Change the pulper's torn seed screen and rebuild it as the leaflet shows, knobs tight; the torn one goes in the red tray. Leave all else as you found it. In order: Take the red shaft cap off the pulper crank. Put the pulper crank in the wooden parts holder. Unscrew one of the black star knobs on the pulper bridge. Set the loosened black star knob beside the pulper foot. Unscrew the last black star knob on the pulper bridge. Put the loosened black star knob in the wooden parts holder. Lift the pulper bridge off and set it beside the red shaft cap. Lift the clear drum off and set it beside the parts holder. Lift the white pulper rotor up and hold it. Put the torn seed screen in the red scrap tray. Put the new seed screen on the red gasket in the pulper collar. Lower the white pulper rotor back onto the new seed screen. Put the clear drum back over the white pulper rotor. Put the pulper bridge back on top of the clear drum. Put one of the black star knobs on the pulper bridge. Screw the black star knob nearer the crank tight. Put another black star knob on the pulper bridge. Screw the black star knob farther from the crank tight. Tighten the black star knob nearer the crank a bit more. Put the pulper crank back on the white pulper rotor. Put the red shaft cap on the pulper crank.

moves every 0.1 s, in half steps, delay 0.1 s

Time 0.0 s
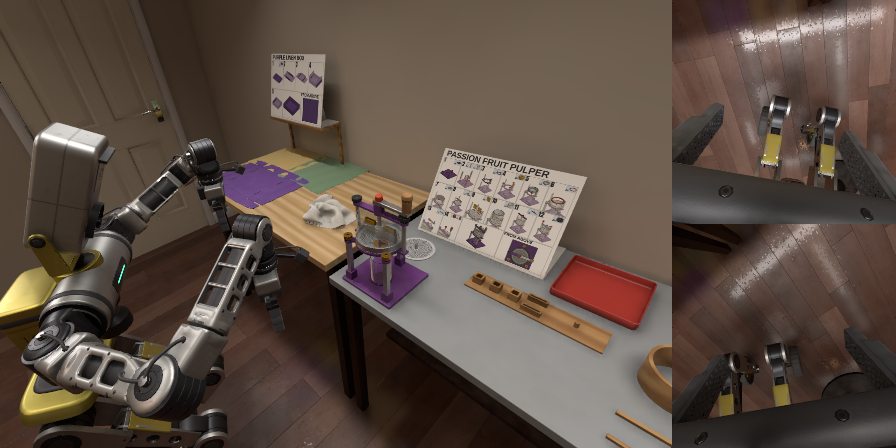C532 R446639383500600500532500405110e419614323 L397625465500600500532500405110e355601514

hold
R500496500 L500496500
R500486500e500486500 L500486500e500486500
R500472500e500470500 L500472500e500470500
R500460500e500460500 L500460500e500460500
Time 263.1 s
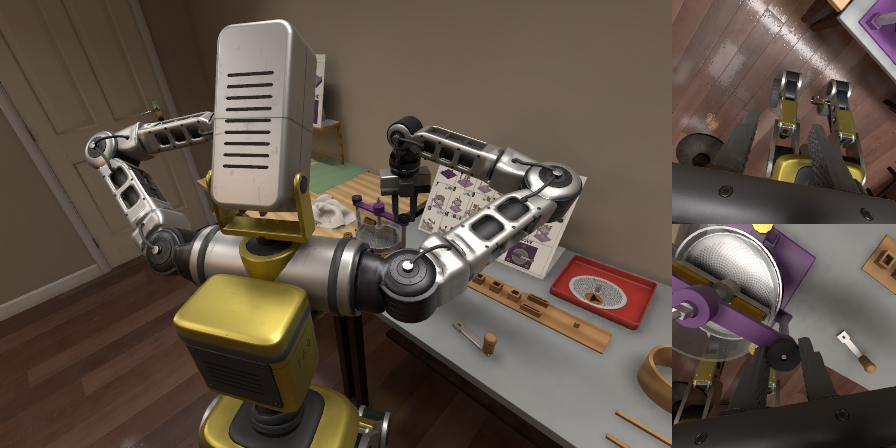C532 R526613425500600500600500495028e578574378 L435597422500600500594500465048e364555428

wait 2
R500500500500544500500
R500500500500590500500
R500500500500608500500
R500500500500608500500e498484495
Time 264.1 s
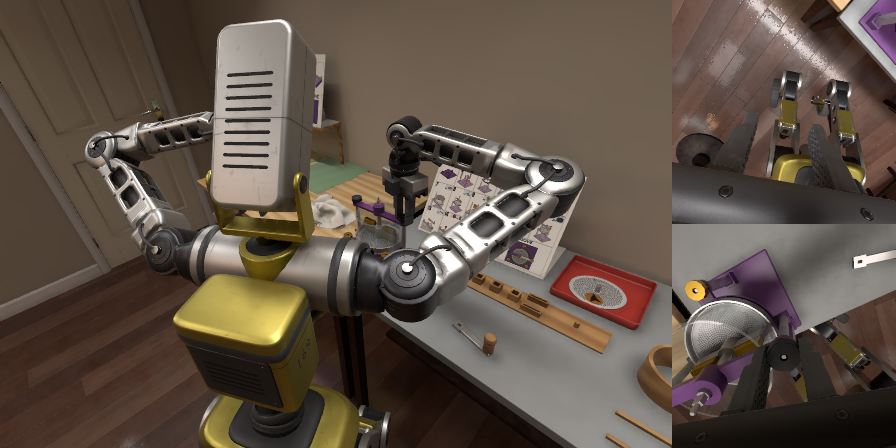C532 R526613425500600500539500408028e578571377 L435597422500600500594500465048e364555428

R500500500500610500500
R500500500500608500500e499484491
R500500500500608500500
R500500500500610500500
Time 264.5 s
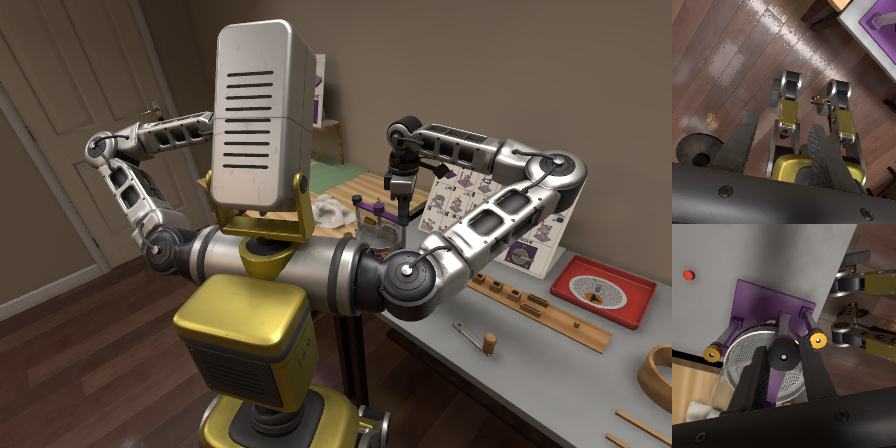C532 R526613425500600500461500408028e578567376 L435597422500600500594500465048e364555428

R500500500500610500500
R500500500500610500500e495480491
R500498500500610500500
R500498500500610500500
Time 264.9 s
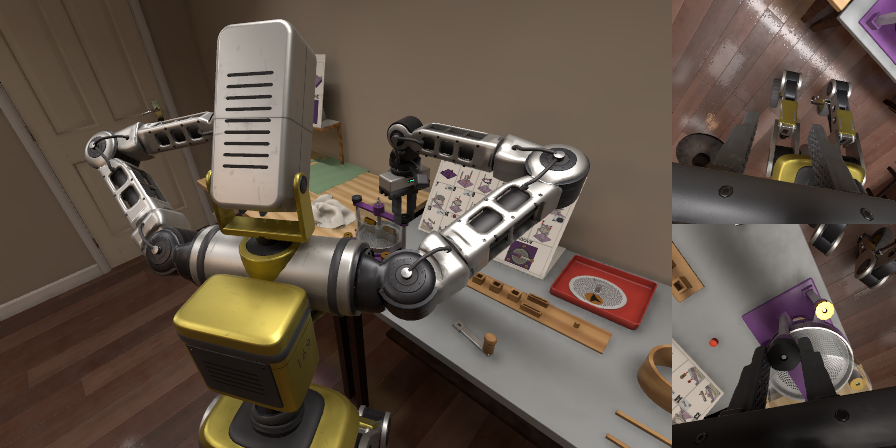C532 R526613425500600500407500464028e577564374 L435597422500600500594500465048e364555428

R498498499500610500500
R498498499500610500500e494480493
R498498499500610500500
R498498499500610500500
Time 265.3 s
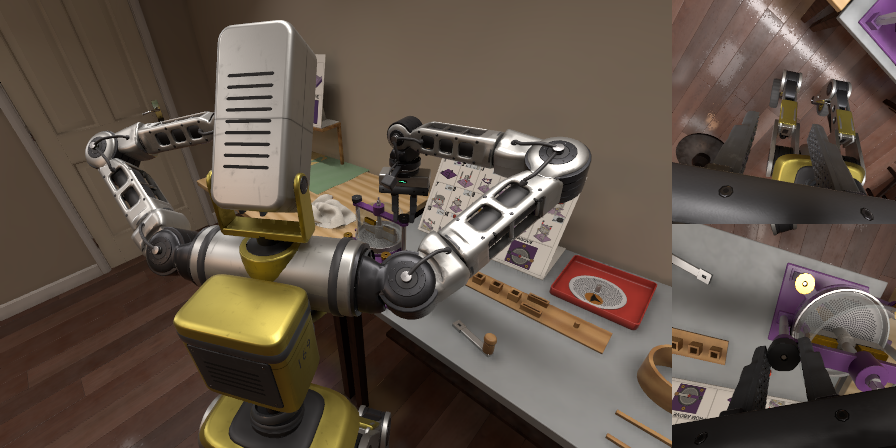C532 R526613425500600500409500542028e576561373 L435597423500600500594500465048e364555428

R500498500500612500500e492478492
R500500500500606500500
R500500500500568500500
hold
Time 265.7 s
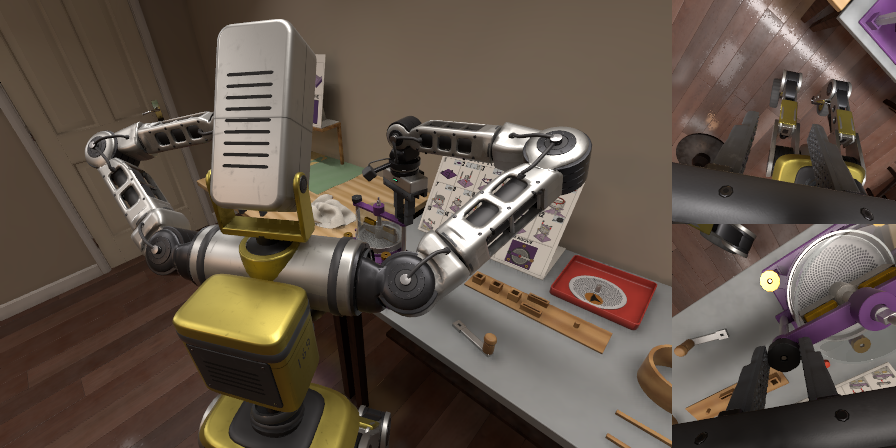C532 R526613425500600500465500594030e574556372 L435597422500600500594500465048e364555428

hold
hold
R500500500500502500519
hold
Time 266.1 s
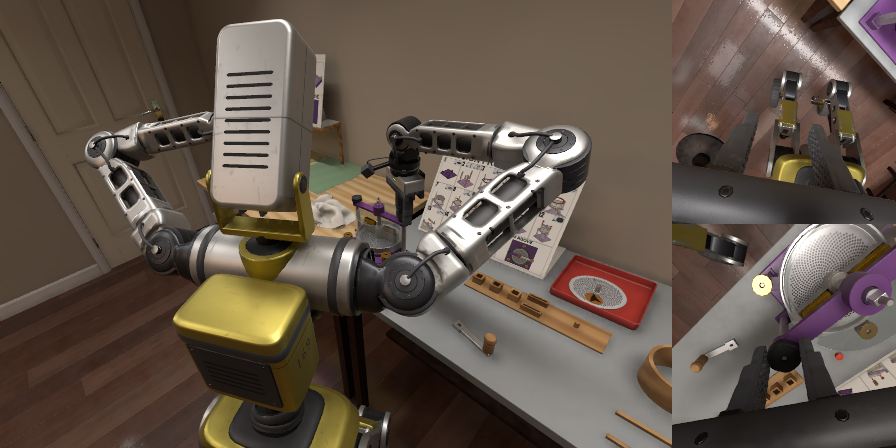C532 R526613425500600500475500597029e574556372 L435597422500600500594500465048e364555428

hold
hold
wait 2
R504466495500496500500
R514438486500488500500
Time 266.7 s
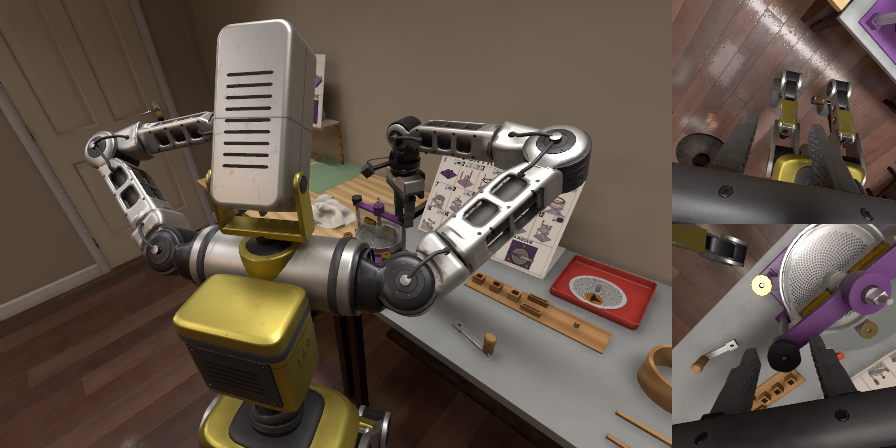C532 R526613425500600500476500597048e574556372 L435597422500600500594500465048e364555428

R538450460500466500500
R561482432500442500500
R571518423500426500500
R567546428500420500500
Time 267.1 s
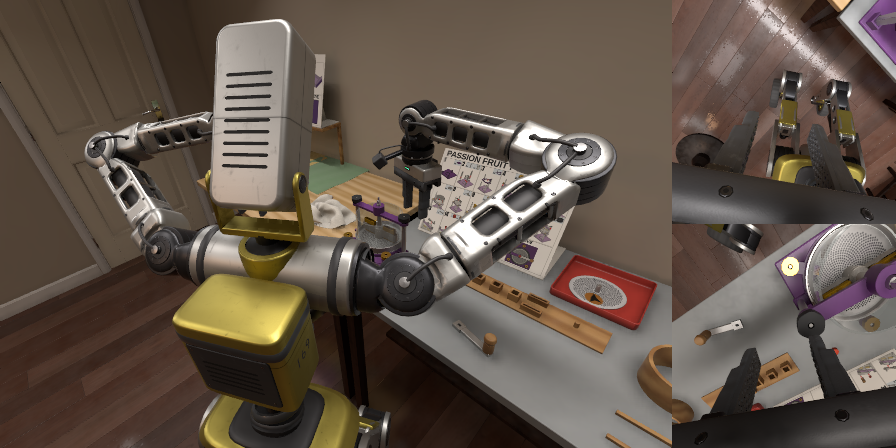C532 R533604417500600500453500588048e579559361 L435597423500600500594500465048e364555428

R555574441498418499500e531570426
R543592453499420497500
R532602464499424497500
R528604468500428500500
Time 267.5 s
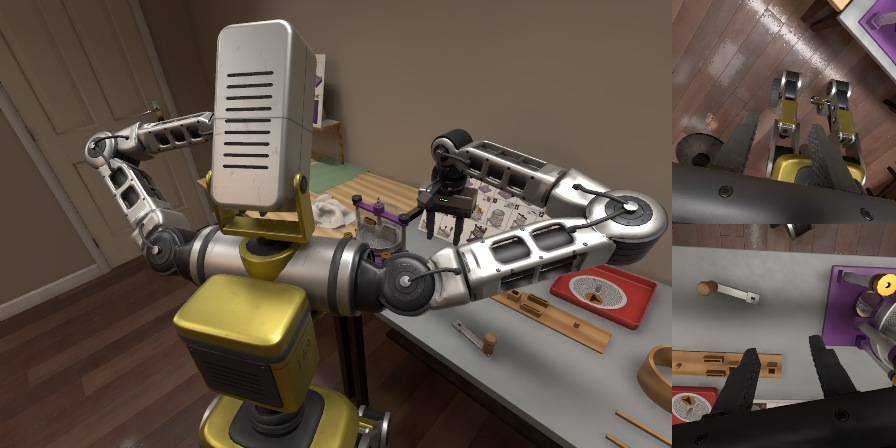C532 R544615405500600500415500553048e586574345 L435597422500600500594500465048e364555428

R527606472500428500500
R525606471500428500500
R524604473500430500500
R523598475500434500500
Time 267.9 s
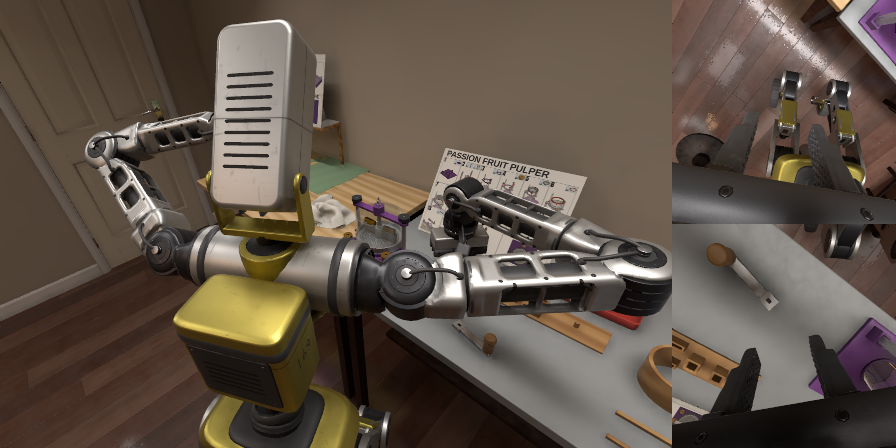C532 R551641397500600500400500494048e588587335 L435597422500600500594500465048e364555428

R520582478500446500500
R516560483501460498500
R508532490501478498500
R501510498500492500500
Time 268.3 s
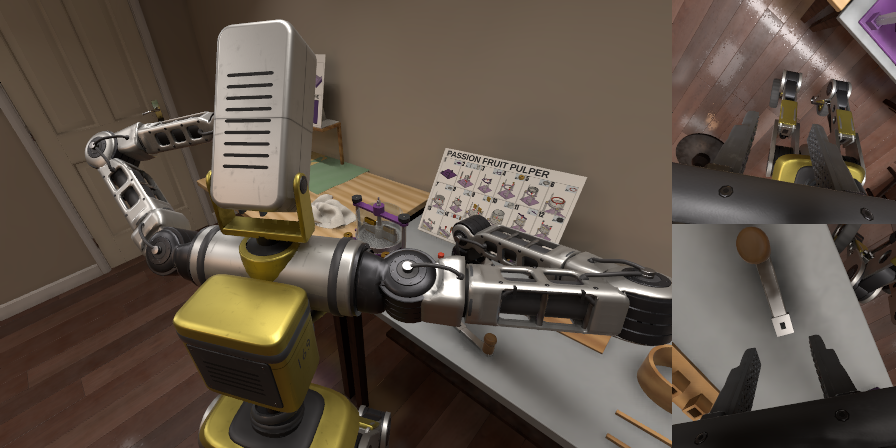C532 R556659392500600500411500455048e587592329 L435597422500600500594500465048e364555428

hold
hold
R500520500
R500542500502502501500
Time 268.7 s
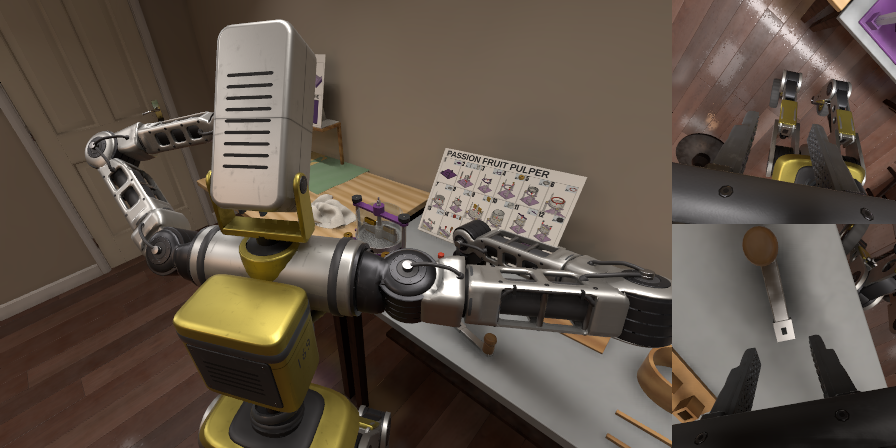C532 R556660392500600500412500452048e587592329 L435597422500600500594500465048e364555428

R500552500
R500548500
R500542500
R500534500
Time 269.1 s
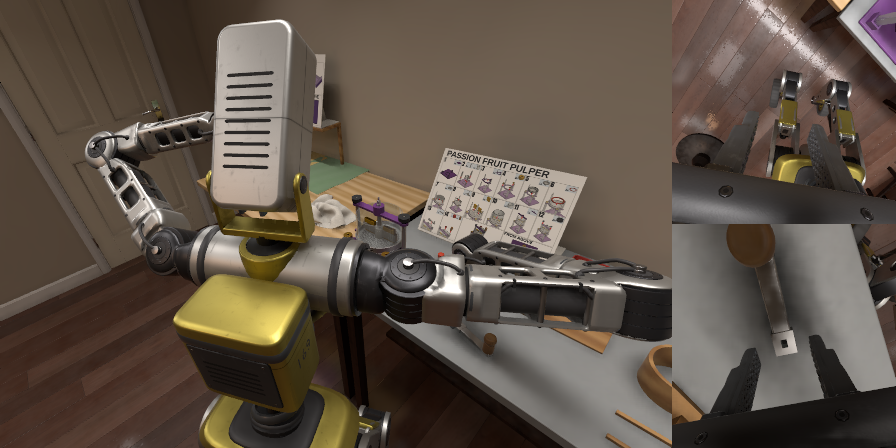C532 R556670392500600500412500453048e587592331 L435597422500600500594500465048e364555428

R500518500
hold
hold
R500500500
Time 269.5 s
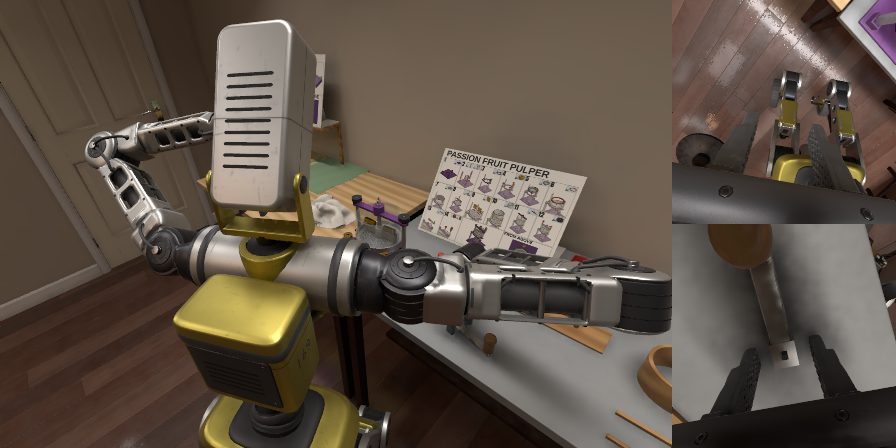C532 R556675392500600500412500453048e587592333 L435597422500600500594500465048e364555428

hold
R500500500500500500460
R500500500500498500460
R498500499500498500464
hold
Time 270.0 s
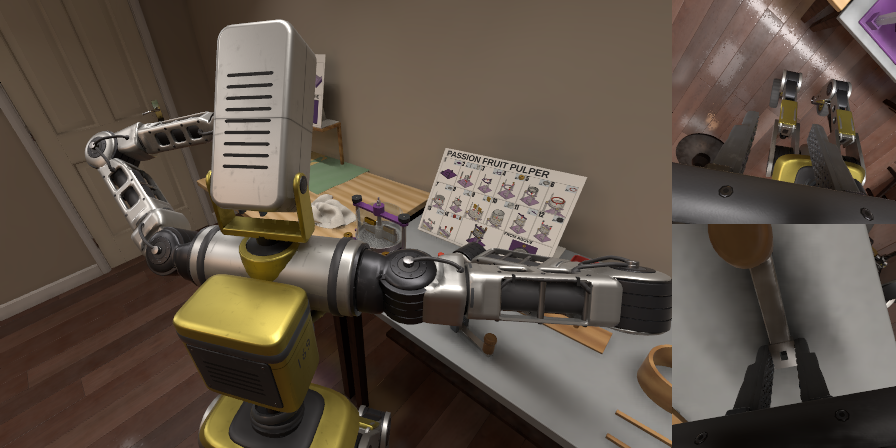C532 R556675392500600500412500452021e587593333 L435597422500600500594500465048e364555428

R500500500
hold
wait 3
R500480500
R499456502
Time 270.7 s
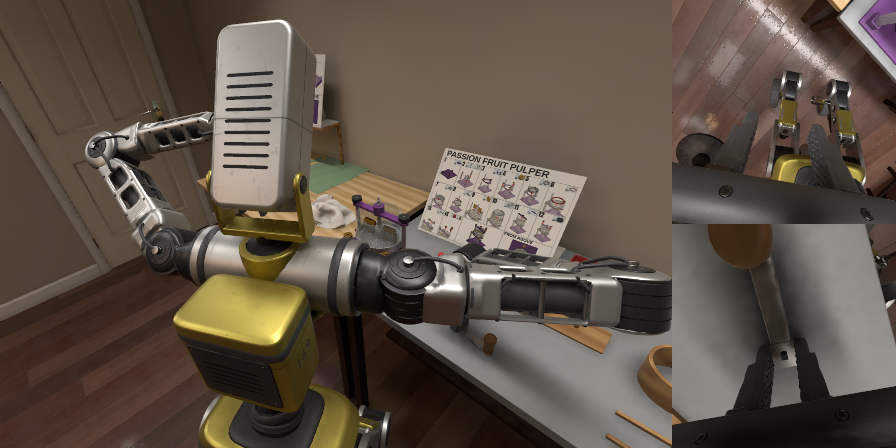C532 R556674392500600500412500452021e587593333 L435597422500600500594500465048e364555428

R492430508498498499500
R485414515498496499500
R477406523500494500500
R473404528500492500500
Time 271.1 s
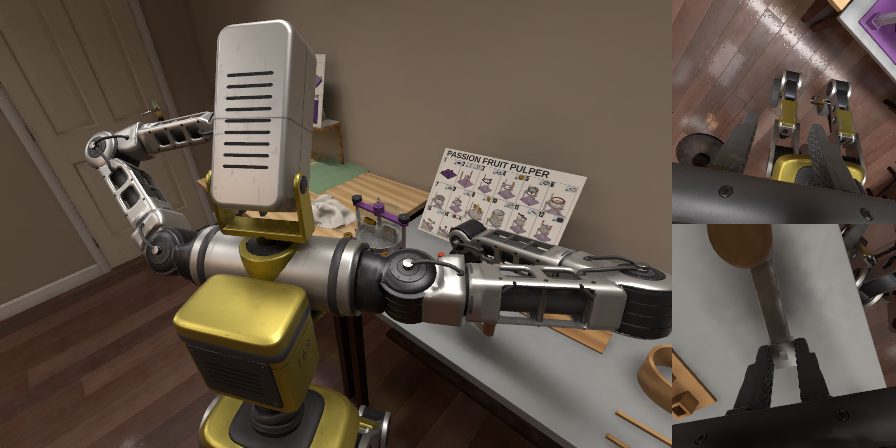C532 R553658394500600500413500450021e587591331 L435597422500600500594500465048e364555428

R472402532498492499500
R471402533498494499500
R471402533500494500500
R472402532500492500500
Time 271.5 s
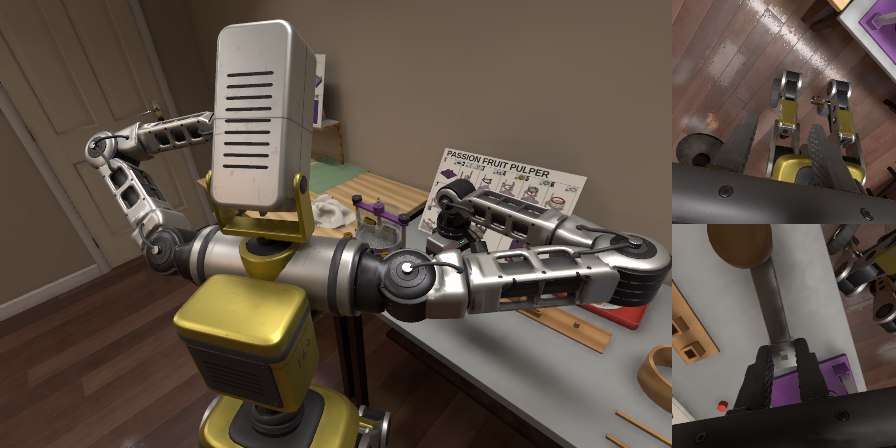C532 R548640400500600500416500446021e588585340 L435597422500600500594500465048e364555428

R472404532499492502500
R471404533499494502500
R467406538500494500500
R461412542500492500500e474438563
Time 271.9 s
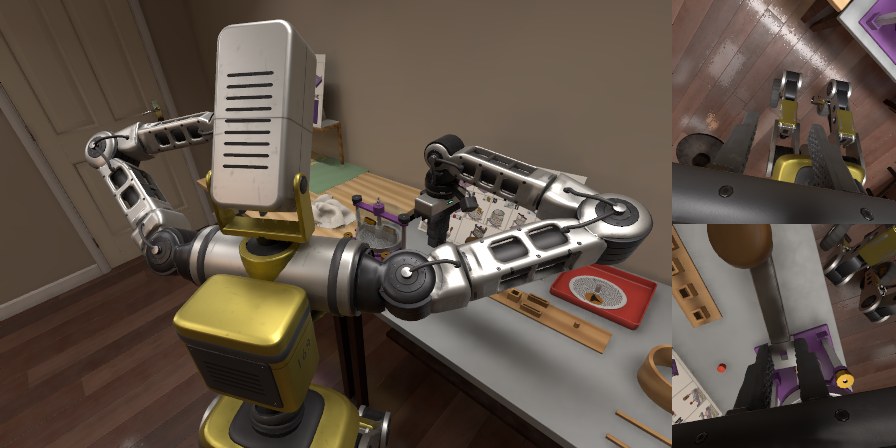C532 R541616408500600500419500442021e587576352 L435597422500600500594500465048e364555428

R452424552500492500500
R446436562500492500500
R438456570500492500500
R432476574500492500500
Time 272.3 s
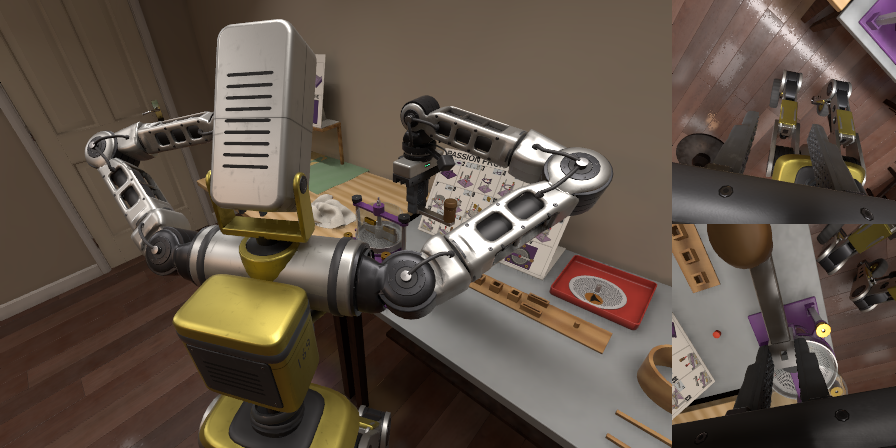C532 R530600420500600500423500437021e580564367 L435597422500600500594500465048e364555428

R432490576502492501500
R434498574502492501500
R446502562
R460502544501496498500e460488540
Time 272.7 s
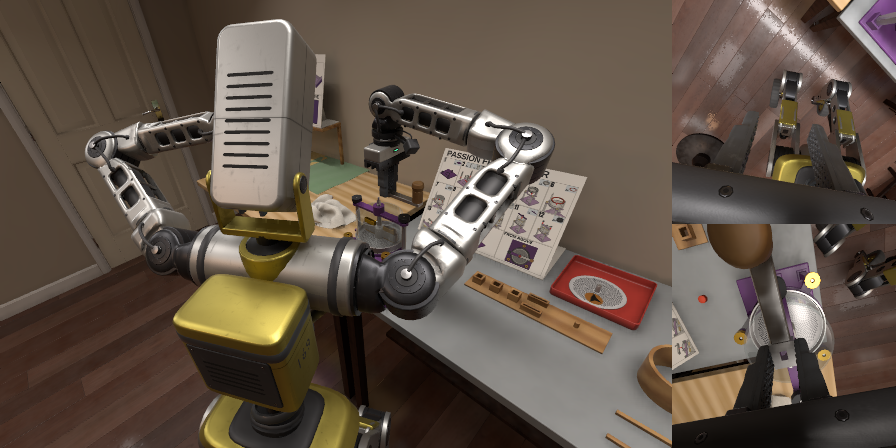C532 R517598434500600500426499433021e568558385 L435597422500600500594500465048e364555428

R479502524
hold
R502500501
hold
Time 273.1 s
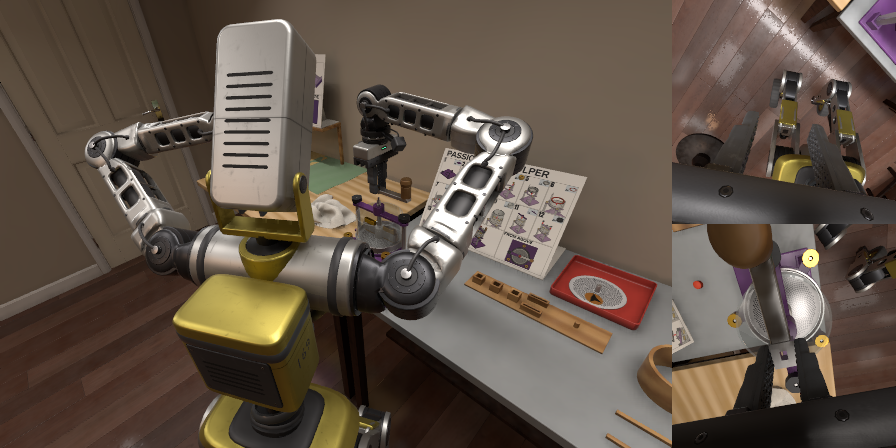C532 R512598440501600500427500431021e562557391 L435597422500600500594500465048e364555428

hold
hold
R501516498
R501530498500502500500
R501532498
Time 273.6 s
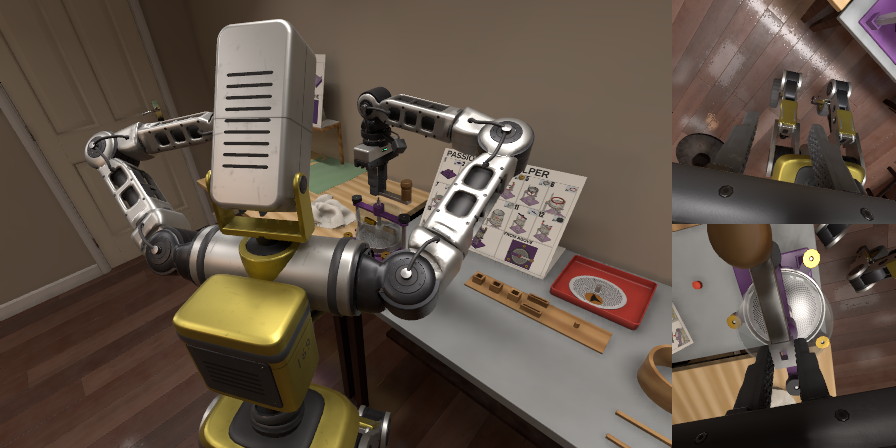C532 R512601440500600500427500432021e563557391 L435597422500600500594500465048e364555428

R500526500
R500524500
R500522500
R500514500
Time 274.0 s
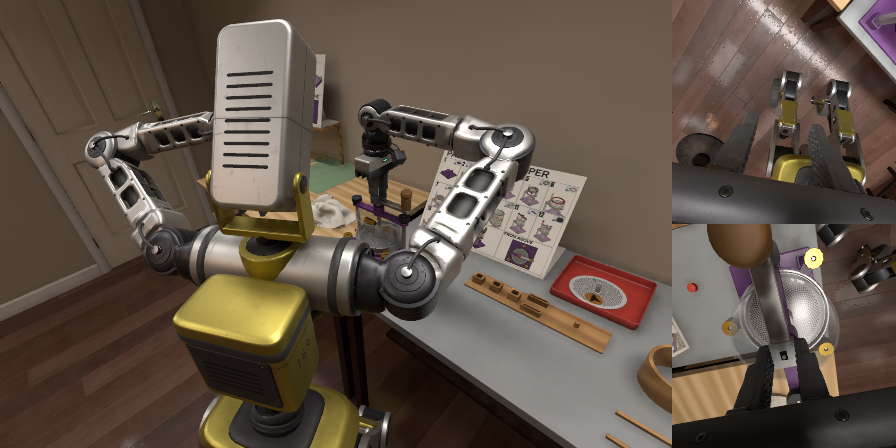C532 R512606440500600500427500432021e564560391 L435597422500600500594500465048e364555428

hold
hold
R500500500500500500527
hold
hold
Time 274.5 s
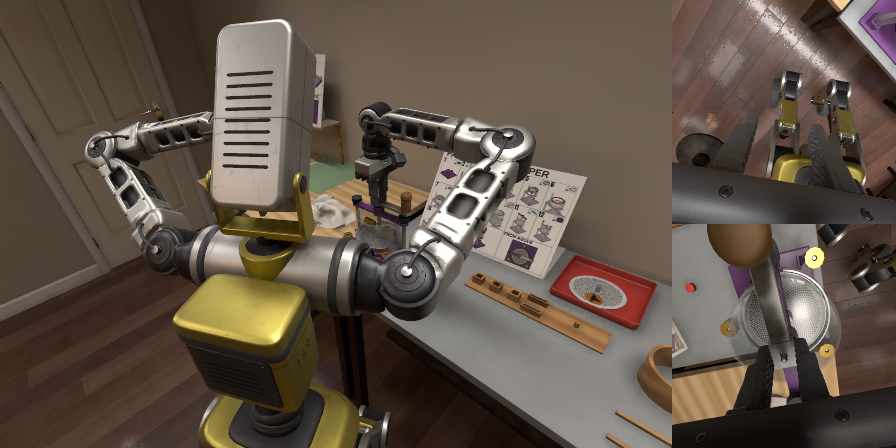C532 R512607440500600500427500432027e564561391 L435597422500600500594500465048e364555428

hold
hold
hold
R502466501
R511438505
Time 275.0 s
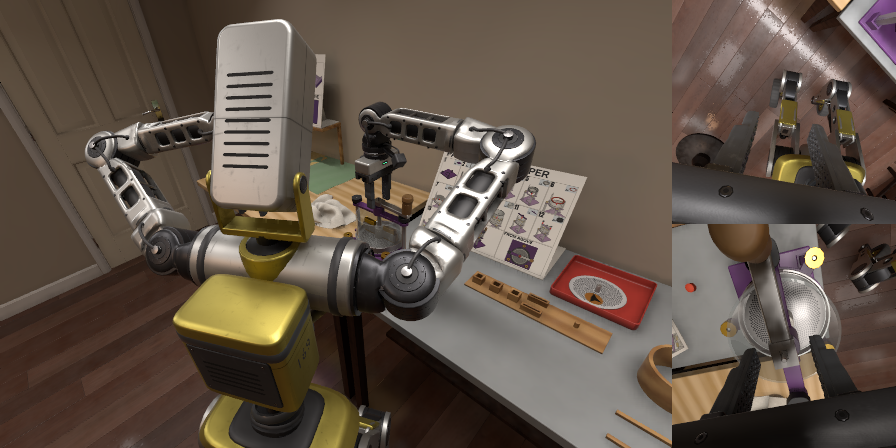C532 R512607440500600500427500432048e564561391 L435597422500600500594500465048e364555428

R540442519500496500500
R573468533500494500500
R593492541499494502500
R597512543500492500500
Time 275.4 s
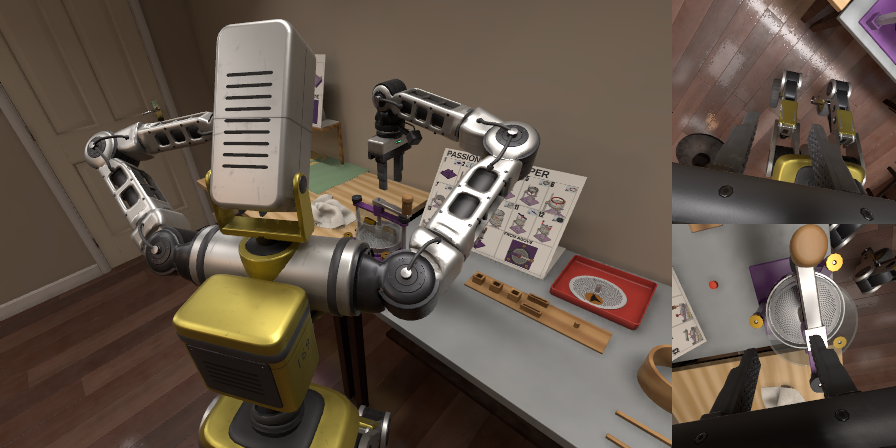C532 R523597445500600500429500430048e565559389 L435597422500600500594500465048e364555428

R590538540500490500500e518524492
R580562536500492500500
R566582530501492498500
R551592523501492498500
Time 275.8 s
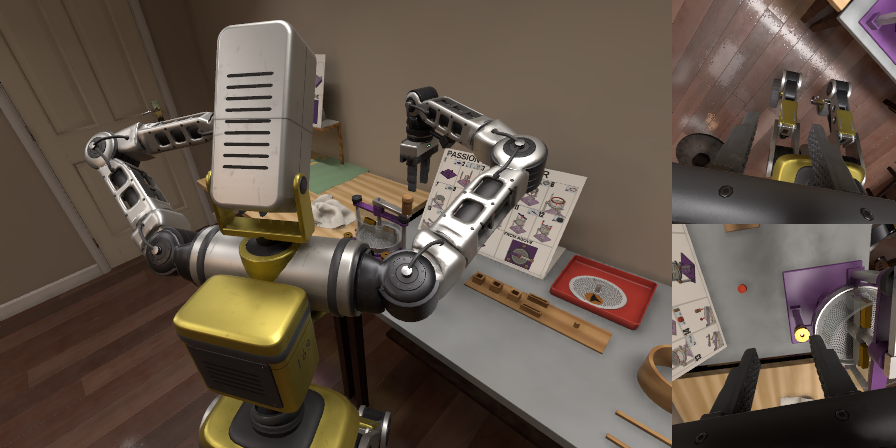C532 R541606453499600500433499426048e569564388 L435597422500600500594500465048e364555428

R541600517501492498500
R537602515502492501500
R535604515502492501500
R532602516500492500500
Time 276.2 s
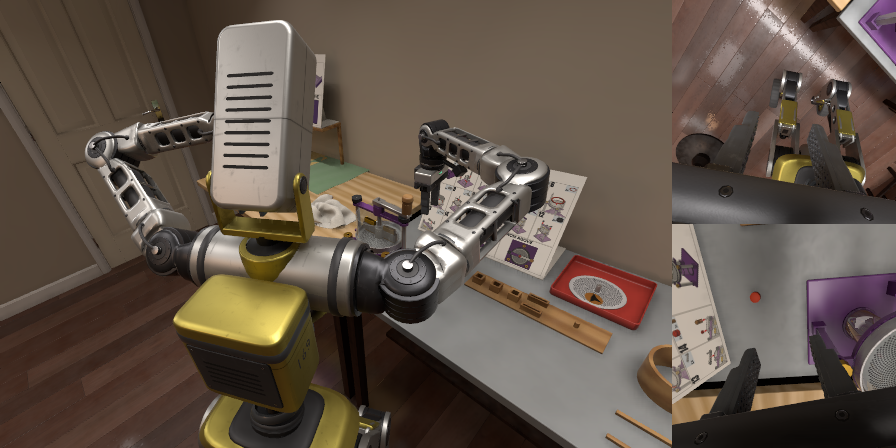C532 R551628457499600500438500422048e572575388 L435597422500600500594500465048e364555428

R532602516500492500500
R532602516501492498500e498538510
R533602514501494498500
R531594513502494501500
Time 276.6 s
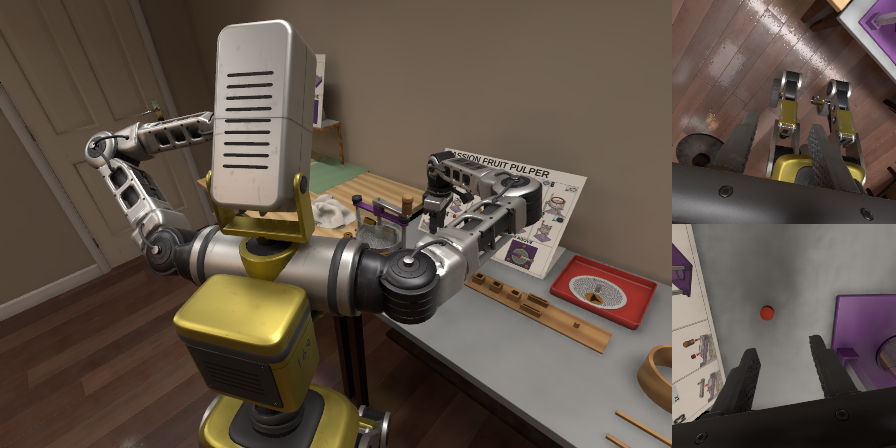C532 R558650460500600499443500418048e573585390 L435597422500600500594500465048e364555428

R526580511502494501500
R520558508
R511530505500498500500
hold
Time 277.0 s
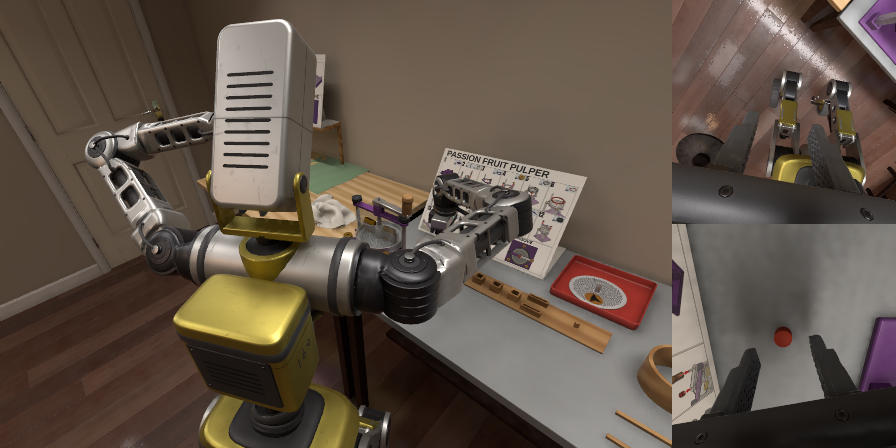C532 R563665462500600500445500416048e571593393 L435597422500600500594500465048e364555428

R499500502
hold
R500500500
R500502500
R498518499501500498500
R496536500
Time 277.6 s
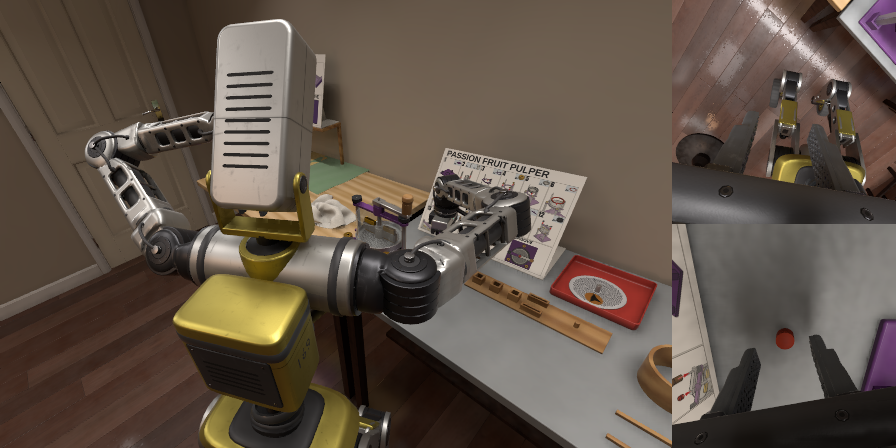C532 R563666463499600500446500416048e571594393 L435597422500600500594500465048e364555428

R497540501
R500532500
R500520500
hold
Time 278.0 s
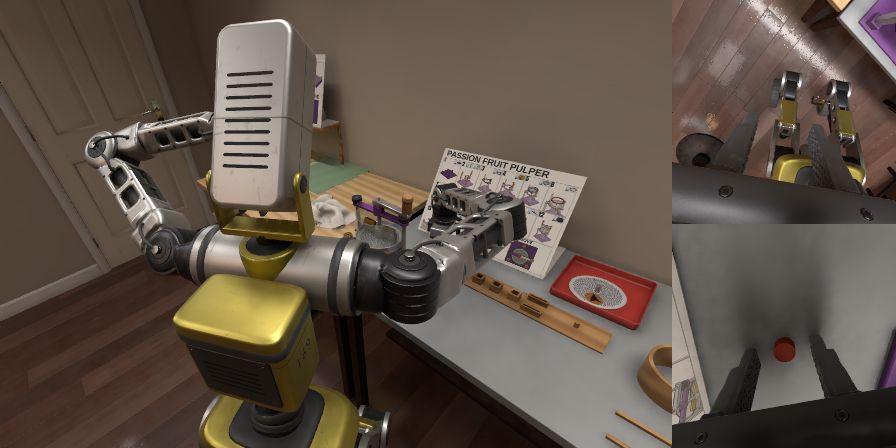C532 R563674463500600500446500416048e570597394 L435597422500600500594500465048e364555428

hold
hold
R500500500500500500460
R501500498500500500460
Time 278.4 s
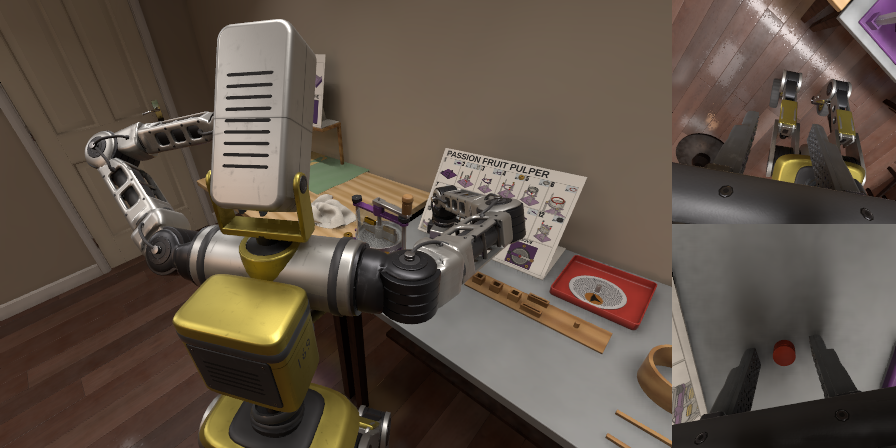C532 R562675463500600500446500416048e570598394 L435597422500600500594500465048e364555428

R501500498500500500469
hold
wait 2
R500478500
R498452499500498500500
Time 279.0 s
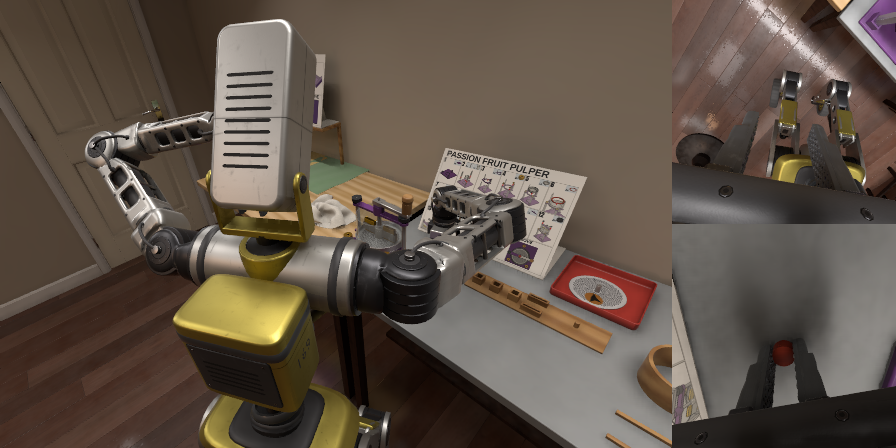C532 R563675463500600500446500416018e570598394 L435597422500600500594500465048e364555428

R487426495500492500500
R473414487500486500500
R459406483499478502500
R453404478497474501500
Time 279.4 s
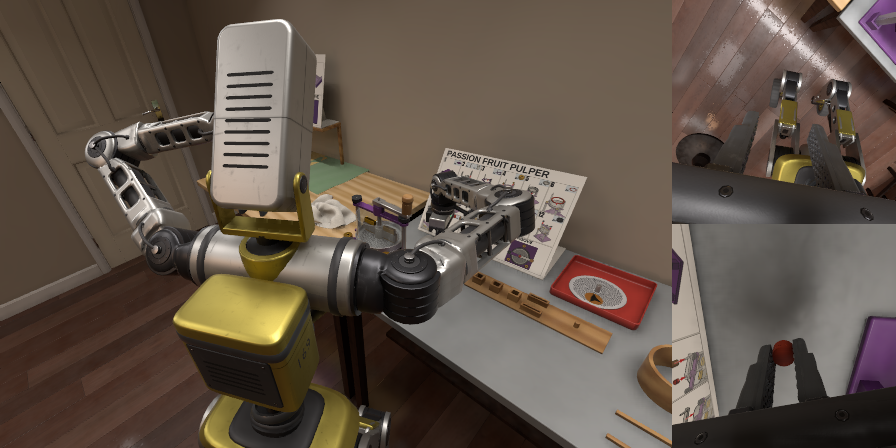C532 R560661461500600501451501413018e572591391 L435597422500600500594500465048e364555428

R449404477498472499500
R449404477500472500500e499448491
R448404478499472502500e496450494
R448404478497474501500
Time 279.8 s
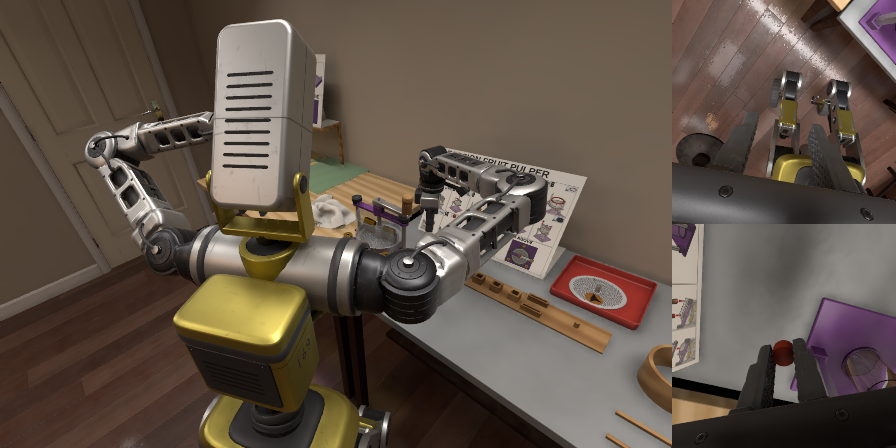C532 R549640457500600501469501405018e574581388 L435597422500600500594500465048e364555428

R448404478498474499500
R451404477500472500500
R451404477500472500500
R449406477499472502500
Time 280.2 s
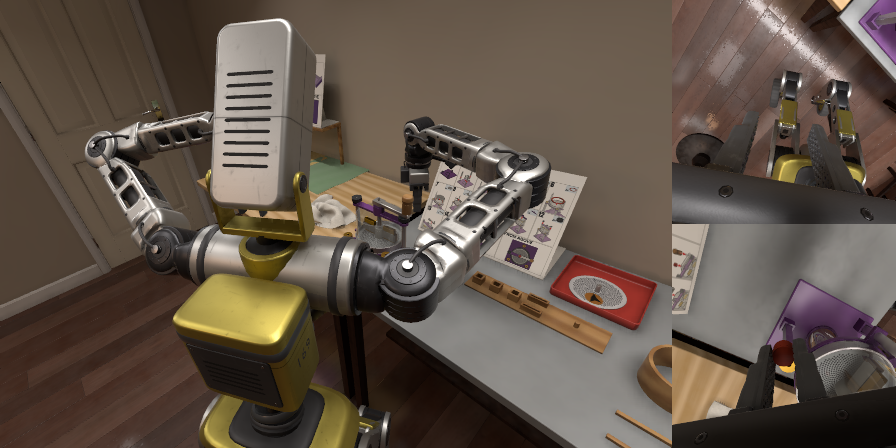C532 R538619452500600501489501401018e572571388 L435597422500600500594500465048e364555428

R445408477497472501500
R442412474498470499500
R434434470500468500500e471460507
R429464468500468500500e473462502
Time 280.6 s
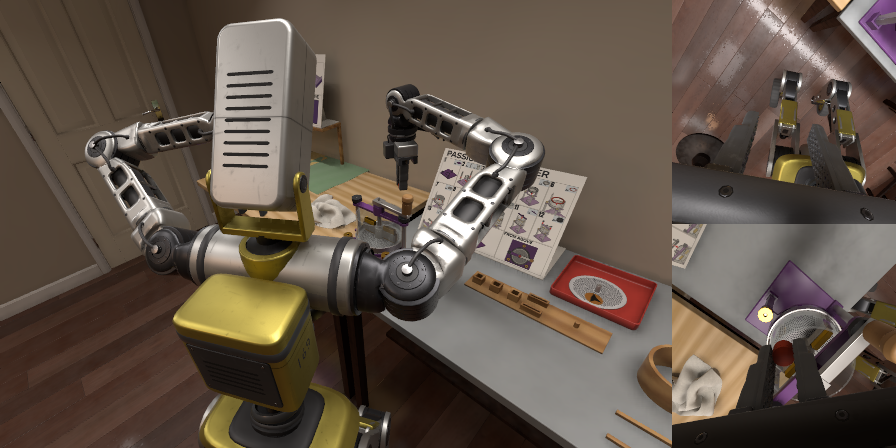C532 R526599446500600500511500401018e567563390 L435597422500600500594500465048e364555428

R436498471500474500500e480472500
R452522480499482502500e493490501
R476522490499492502500
hold
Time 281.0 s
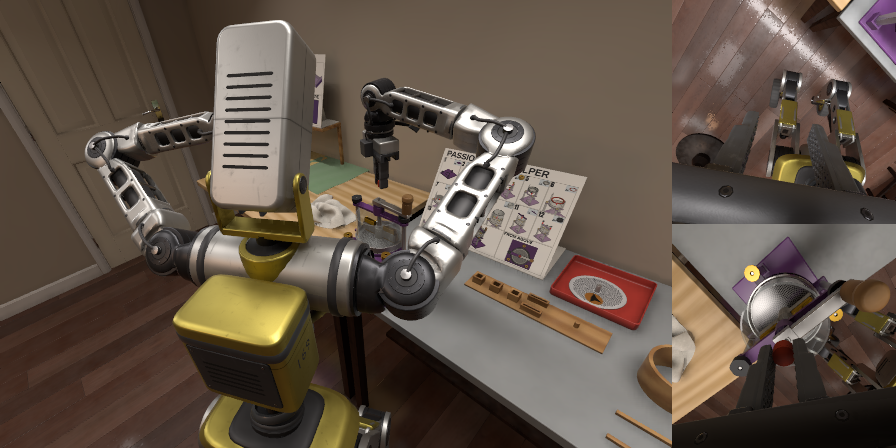C532 R513596440500600500530500405018e562557390 L435597422500600500594500465048e364555428

R500500500
hold
R500502500
R497516501
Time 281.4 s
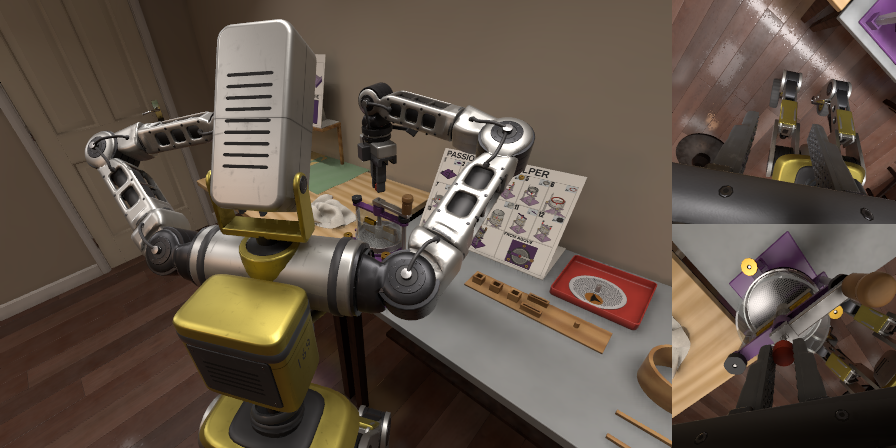C532 R512597440500600500531500405018e563557390 L435597422500600500594500465048e364555428

R496530500
R498528499
R500520500
R500518500
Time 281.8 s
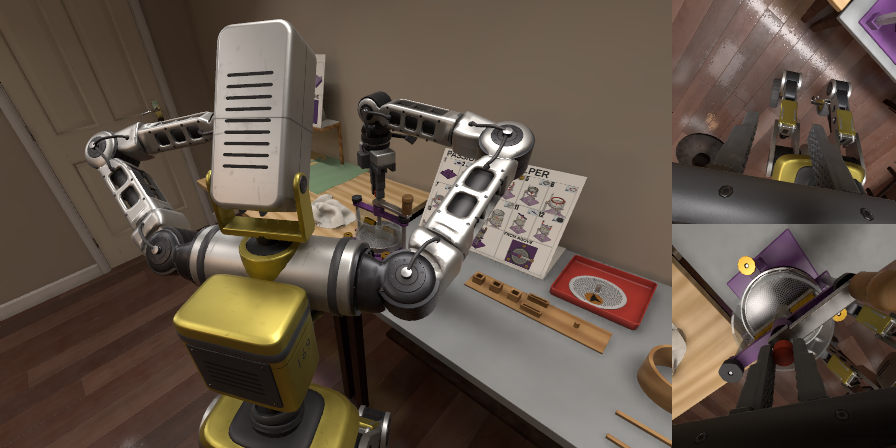C532 R512602440500600500531500405018e563559391 L435597422500600500594500465048e364555428

R500516500
R500510500
hold
hold
R500508500
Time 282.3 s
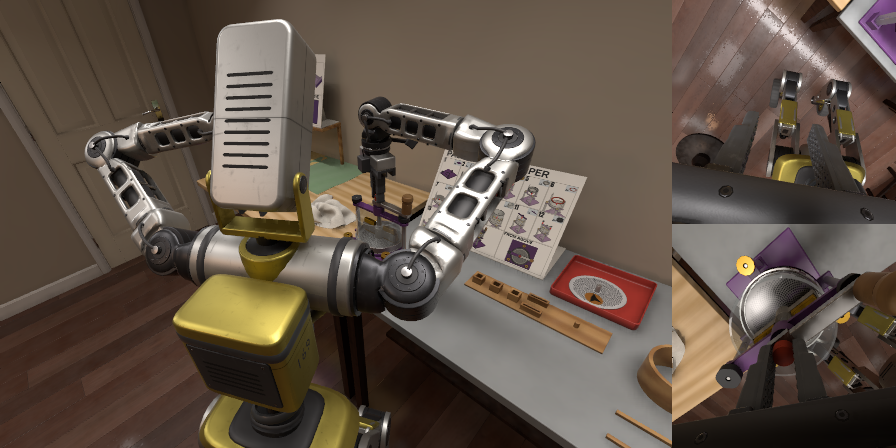C532 R512605440500600500531500405018e564560391 L435597422500600500594500465048e364555428

R500512500
R500514500
R500514500
R500506500
R500498500
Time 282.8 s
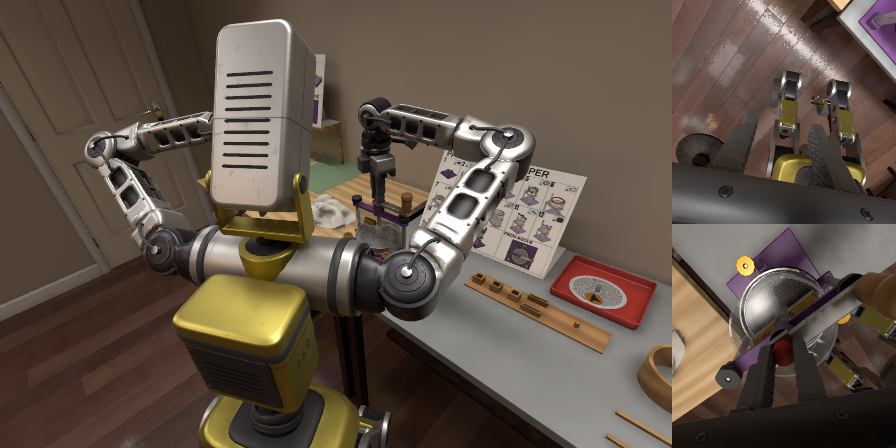C532 R512605440500600501531501405018e564560391 L435597422500600500594500465048e364555428

R500490500
R500486500
R500488500
hold
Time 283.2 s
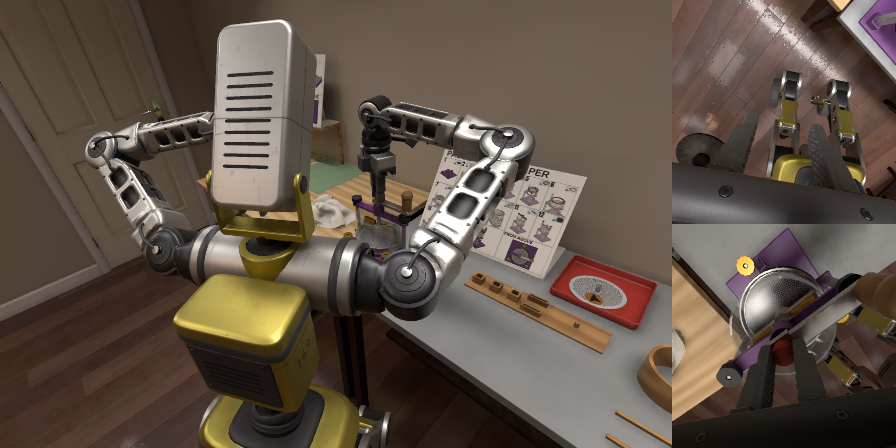C532 R512604440500600500531500405018e564560391 L435597422500600500594500465048e364555428

hold
hold
R500502500
R500506500
R500510500
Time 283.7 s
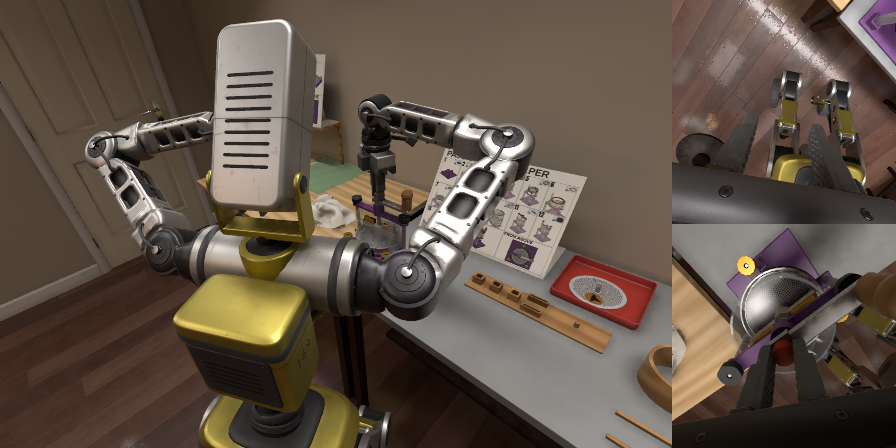C532 R512604440500600500531500405018e564560391 L435597422500600500594500465048e364555428

R500508500
R500504500
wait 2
R500500500500500500529
hold
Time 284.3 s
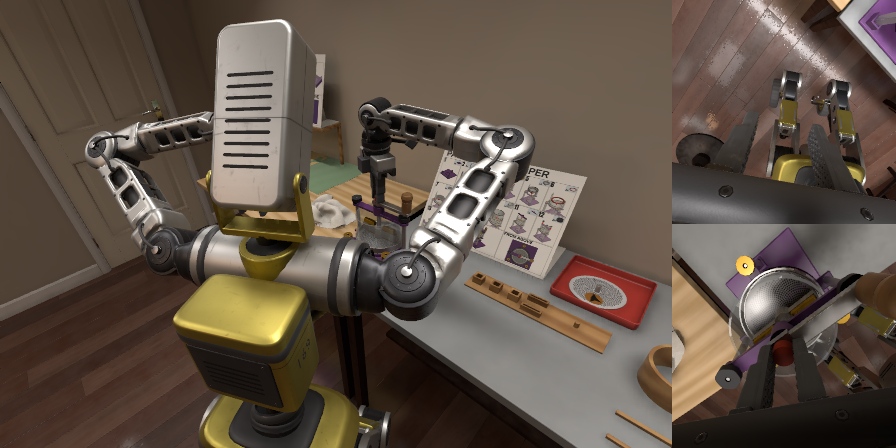C532 R512605440500600500531500405018e564561391 L435597422500600500594500465048e364555428

hold
hold
hold
hold
R501468498
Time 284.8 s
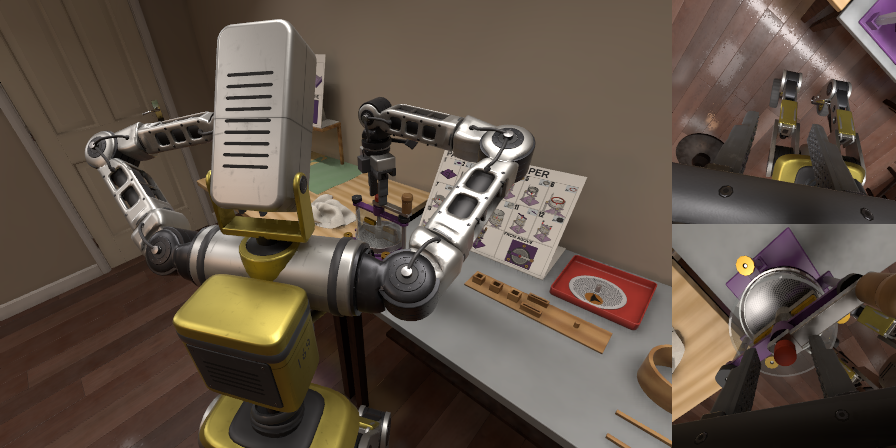C532 R512605440500600500531500405047e564561391 L435597422500600500594500465048e364555428

R508436497
R530424486
R554430475e518474458
R572436467e524464438
